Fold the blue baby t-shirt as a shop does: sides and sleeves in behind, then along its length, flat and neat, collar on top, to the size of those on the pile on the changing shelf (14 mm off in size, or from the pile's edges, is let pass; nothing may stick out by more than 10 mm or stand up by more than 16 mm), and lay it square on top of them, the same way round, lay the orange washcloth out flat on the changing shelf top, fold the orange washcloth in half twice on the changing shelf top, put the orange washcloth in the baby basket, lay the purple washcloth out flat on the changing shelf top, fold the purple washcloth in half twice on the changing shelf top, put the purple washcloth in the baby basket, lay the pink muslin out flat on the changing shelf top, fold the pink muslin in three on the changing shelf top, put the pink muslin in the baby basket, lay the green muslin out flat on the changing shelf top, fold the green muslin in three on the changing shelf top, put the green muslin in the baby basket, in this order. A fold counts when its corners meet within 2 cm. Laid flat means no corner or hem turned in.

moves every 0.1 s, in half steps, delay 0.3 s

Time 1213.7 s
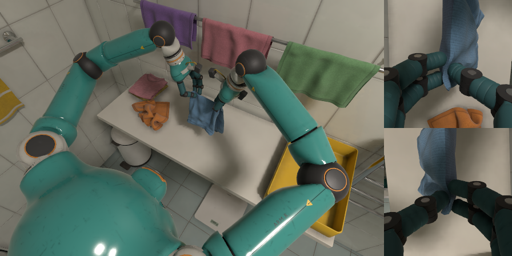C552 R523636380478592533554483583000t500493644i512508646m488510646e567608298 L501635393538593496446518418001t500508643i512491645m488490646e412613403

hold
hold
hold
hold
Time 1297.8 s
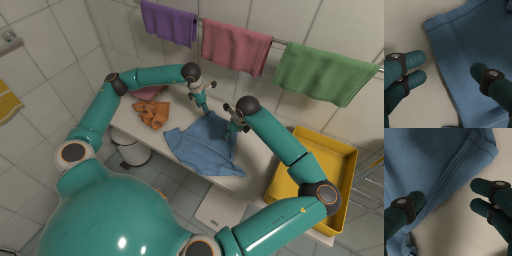C552 R539678381498596529579484559048t500467646i512532647m488532647e577635300 L512681416521597513538504408047t500533646i512469647m488469647e426641412

R462500484490536510500t500489500i500511500m500511500 L514502492492480503500t500511500i500489500m500489500
R463500486492536509500t500497500i500504500m500504500 L512504493495480504500t500503500i500496500m500496500
R463502486491534507500t500490500i500510500m500510500 L511506494495482504500t500510500i500490500m500490500
R460506486489534506500t500496500i500504500m500504500e483488524 L509506493497482502500t500504500i500496500m500496500
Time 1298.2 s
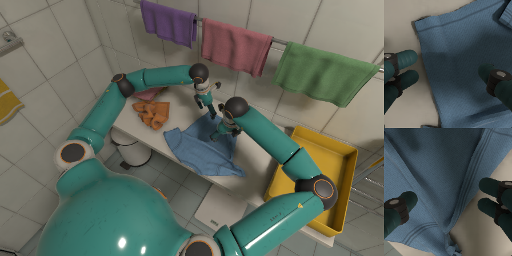C552 R530678376498597524594494533065t500458646i512540647m488540647e575634304 L516682413516598510553500415064t500541646i512460647m488460647e434641410

R459510487490534503500t500488500i500511500m500511500 L507508492497482502500t500510500i500490500m500490500
R457512488490534503500t500496500i500504500m500504500 L507512492497484502500t500504500i500496500m500496500
R458518490490534503500t500490499i500510499m500510499 L507516492497484502500t500507500i500493500m500493500
R457520491490534503500t500498499i500503499m500503499 L506516495498484501500t500503499i500497499m500497499
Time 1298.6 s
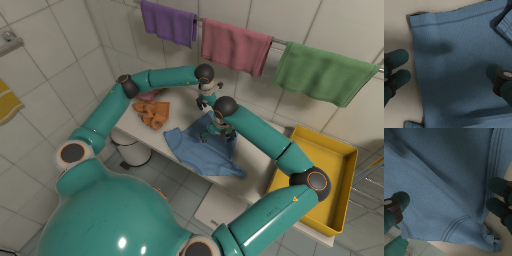C552 R521679373499598518600500508082t500450646i512549647m488549647e571632309 L518683411512599510565500424081t500550646i512451647m488451647e438641409

R460522491490534503500t500491500i500508500m500508500 L506516495498484501500t500504499i500496499m500496499
R463524492490534503500t500499500i500502500m500502500 L505518493497484502500i500497500
R469524494490534503500t500493500i500507500m500507500 L503520495498482504500t500503500i500497500m500497500
R473524496490534503500t500498500i500502500m500502500 L502520496498482504500
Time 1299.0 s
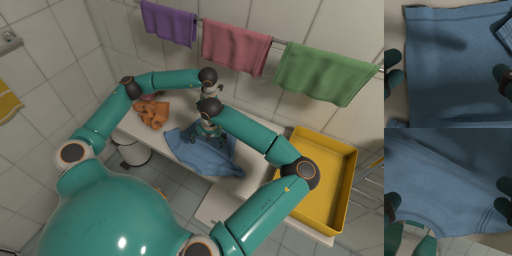C552 R513682371501599512599501485098t500442645i512557647m488557647e568632315 L519686410509599509572499431094t500556646i512445647m488445647e440642408

R482526497490534503500t500493500i500507500m500507500 L502518496497484502500t500503500i500498500m500497500
R488526497490532503500 L503518498497486502500
R494524499494520502500 L502518499498490501500
R497522500 L500518500
